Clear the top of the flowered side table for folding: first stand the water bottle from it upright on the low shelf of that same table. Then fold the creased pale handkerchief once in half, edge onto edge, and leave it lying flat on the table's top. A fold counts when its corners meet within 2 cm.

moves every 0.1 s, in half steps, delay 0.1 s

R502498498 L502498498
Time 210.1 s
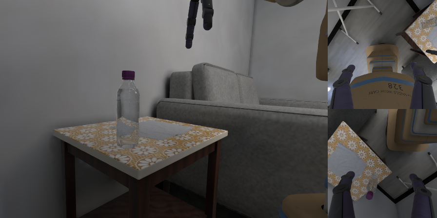C506 R518469350500600500507500400126t500426646i500574647e540395399 L523437278500600500493500600126t500575646i500426647e551374230

R502494498 L502496498
R502486498e489502502 L504488499e504488501
R502474498e483498503 L505476497e506476499
R502466498e488484499 L503466496e508466500
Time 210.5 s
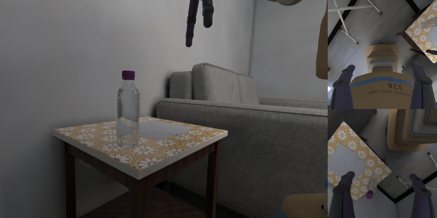C506 R518468350500600500507500400126t500426646i500574647e540395399 L524435278500600500493500600126t500575646i500426647e552373230

R502458498e496468497 L502458498e512460502
R502448498e503456496 L504448499500500502500e517454506
R502440498500500502500e507450495 L502440498e522450511
R502444498e505450497 L502444498e519452508
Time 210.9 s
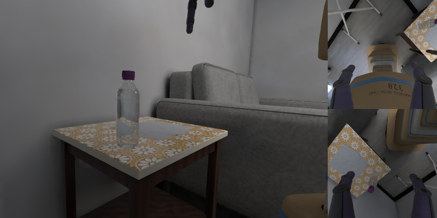C506 R519456350500600500507500400126t500426646i500574647e540385399 L524424278500600499493501600126t500575646i500426647e557362231

R502452498e503454496 L502452498e508454502
R502452498e501454496 L500454498e506456501
R502450498e503452496 L500452498e508454502
R502450498e503452496 L502452498e508454502
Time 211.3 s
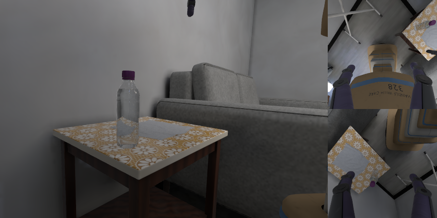C506 R519446350500600500507500400126t500426646i500574647e541375399 L524414278499600499493501600126t500575646i500426647e559351232

R503452496e501454496 L503452496e506456501
R503452496e501454496 L503452496e505456503
R500452498e501454496 L502452498e505456503
R502454498e501456496 L502454498e505456503
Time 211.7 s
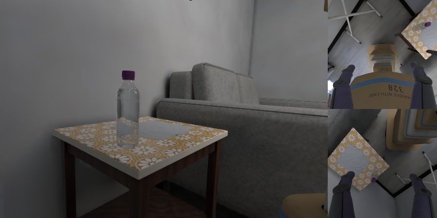C506 R518437350500600500507500400126t500426646i500574647e541365398 L524404278500600499493501600126t500575646i500426647e561341232

R502454498e501456496 L502454498e504456501
R502450498e503454496 L502452498e506456501
R502452498e501456496 L503454496e504458501
R502454498e501456496 L503454496e504458503
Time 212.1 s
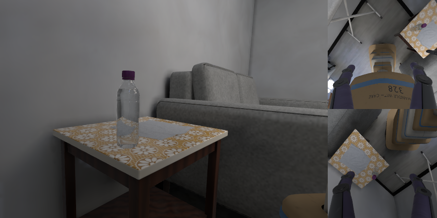C506 R519428350500600500507500400126t500426646i500574647e542358398 L524396278499600499493501600126t500575646i500426647e562334232

R502456498e499456496 L500456498e502458502
R502452498e501454496 L500454498e504456503
R502450498e501454496 L502452498e506456501
R502452498e499456496 L502454498e504454499
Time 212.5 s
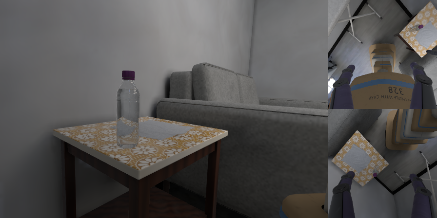C506 R518418350499600500507500400126t500426646i500574647e543346397 L523385278500600499493501600126t500575646i500426647e564322232

R502464498e495460497 L503464496e497456495
R502474498e494470499 L503474496502500498500e495466495
R502486498e496484497 L502484498e498482498
R502492498500500498500
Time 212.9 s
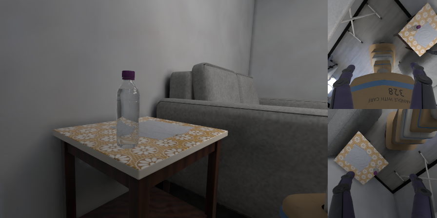C506 R518413350500600500507500400126t500426646i500574647e542339397 L523380278501600500493500600126t500575646i500426647e563315231

hold
hold
hold
R493520494494500509500t500510500i500490500e506508511
R481548492488498516500t500512500i500488500e512518523
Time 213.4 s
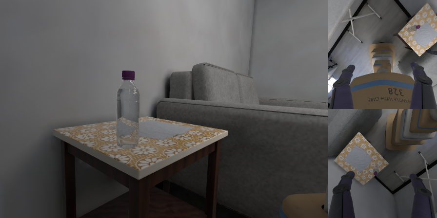C506 R518412350501600500507500400126t500426646i500574647e542339397 L523380278500600500493500600126t500575646i500426647e563314230

R473570490481496521500t500511500i500489500e509538535 L502498498
R468582489477496524500t500508499i500491499e504562542
R464594488474496527500t500506500i500496500e500590549
R463598490475498530500i500496500
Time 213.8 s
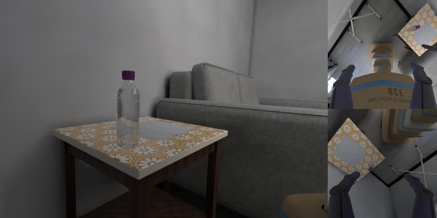C506 R511429348486598486510487401100t500441646i500558647e543351406 L523380278500600500493500600126t500575646i500426647e563314230

R465602493479498534500t500500501i500491501
R470606498482500537500t500499500i500498500
R478608506489504541500t500505500i500491500
R487600514496508540500t500515500i500480499
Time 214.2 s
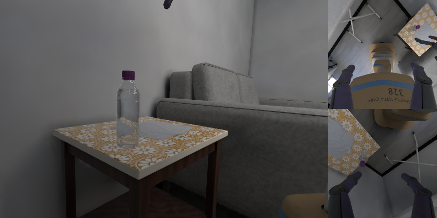C506 R504448346468591473516477404094t500442647i500552647e545367412 L523380278500600500493500600126t500575646i500426647e563314230

R495590522502510537500t500500499i500504499
R501574525508512532500
R503566523508512530500
R505558524508512528500e529582500
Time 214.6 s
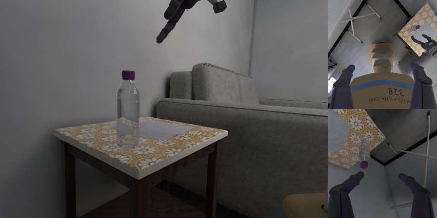C506 R501468349445580476515482403087t500446646i500550647e551384416 L523380278500600500493500600126t500575646i500426647e563314230

R506556530511512527500i500502500e521596486
R508558532512514529500e514608472
R508564532514514532500
R510564533514514532500
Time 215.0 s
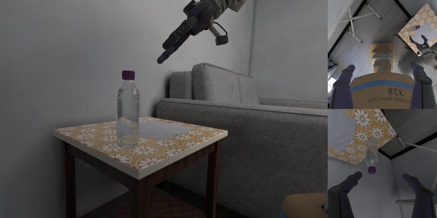C506 R501480355430570486510491401096t500444646i500556646e555402414 L523380278500600500493500600126t500575646i500426647e563314230

R509554526513512527500e522594454
R507534516508510518500e525564468
R505514507504506509500
hold
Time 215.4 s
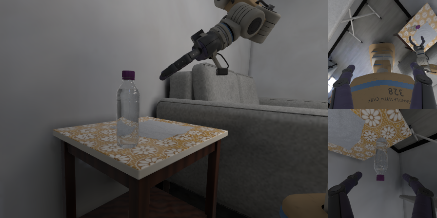C506 R503492361418558498503500400096t500444646i500556646e559421405 L523380278500600500493500600126t500575646i500426647e563315230

R502496498
hold
Rt500502500i500499500
R490506498t500506500i500495500
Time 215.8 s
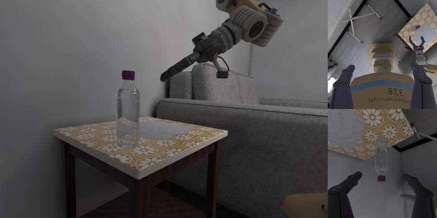C506 R503492361418557498502500400096t500444646i500556646e559422405 L523380278500600500493500600126t500575646i500426647e563315231

R470518498
R451528498i500495500
R441536498i500496500
R439538497t500501500
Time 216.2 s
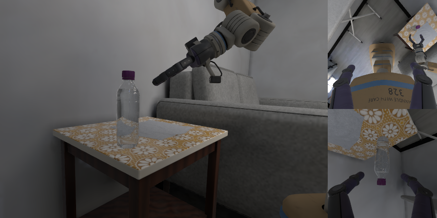C506 R497496361417556498502500400085t500449646i500551646e557422403 L523380278500600500493500600126t500575646i500426647e563315231

R443536500t500498500
R453530498t500504501i500491500
R464522498t500500501i500499500
R478512499t500501500
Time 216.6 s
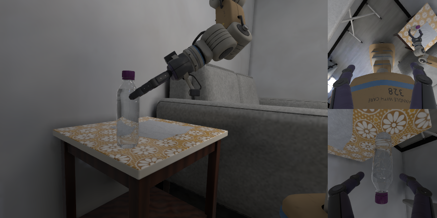C506 R483505360417556498502500400078t500451646i500545646e551425398 L523380278500600500493500600126t500575646i500426647e563315230

Ri500504500
R500498498500500498500
hold
R502496498
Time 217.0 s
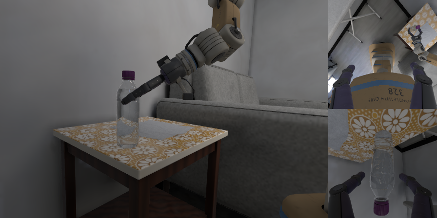C506 R481506360418557498502500400081t500451646i500548646e550425398 L523380278500600500493500600126t500575646i500426647e563314231

Re492496498
hold
Rt500506500i500495500
hold
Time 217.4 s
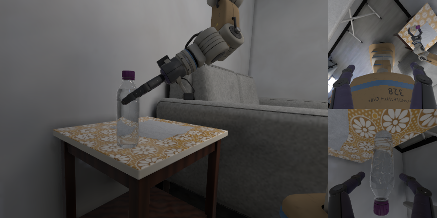C506 R481506360418557498502500400081t500451646i500548646e550424397 L523380278500600500493500600126t500575646i500426647e563314231

Ri500495500
Rt500502500i500495500
Rt500504500i500495500
Rt500504500i500495500
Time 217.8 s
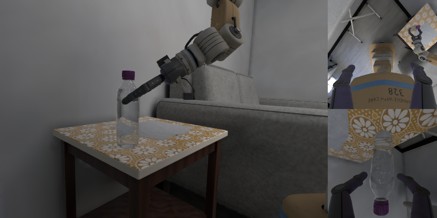C506 R481506360418557498502500400067t500457646i500541646e550424397 L523380278500600500493500600126t500575646i500426647e563314231

Rt500505500i500495500
Rt500505500i500495500
Rt500505500i500495500
Rt500505500i500495500
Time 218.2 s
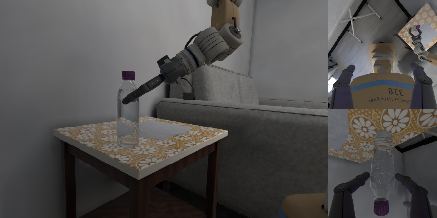C506 R481506360418557498502500400055t500464646i500535647e550424397 L523380278500600500493500600126t500575646i500426647e563314231

Rt500505500i500495500
Rt500501500i500499500
Rt500504499i500493499
Rt500509498i500486497
R502492498t500512498i500483496
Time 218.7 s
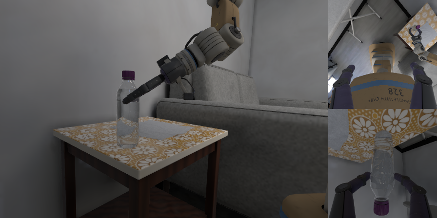C506 R481506361418557499502500400052t500465646i500534647e550424397 L523380278500600500493500600126t500575646i500426647e563314230

R502480498t500511498
R504466499t500512497i500483496
R520460502i500483496
R542462505500504500500t500511498
